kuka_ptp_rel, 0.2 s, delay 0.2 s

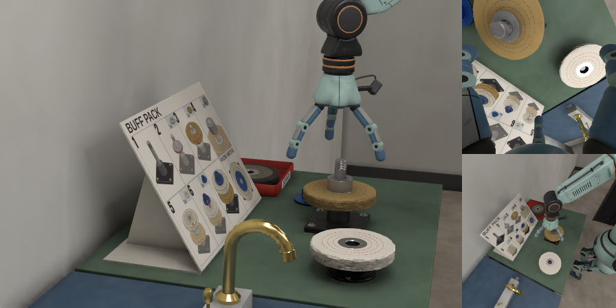R joints -41 16 103 -7 55 -71, 350 300 188, 1 0 -100, -44 90 -1, 142, tips 0 -94 139, 81 47 139, -81 47 140. Torso joints 284. Base. Camera -141 1644 580, 45 -85 -27, -88 -47 1

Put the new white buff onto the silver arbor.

PTP_REL {A1 -4.93, A2 2.63, A3 -0.86, A4 -0.58, A5 -1.20, A6 0.96}
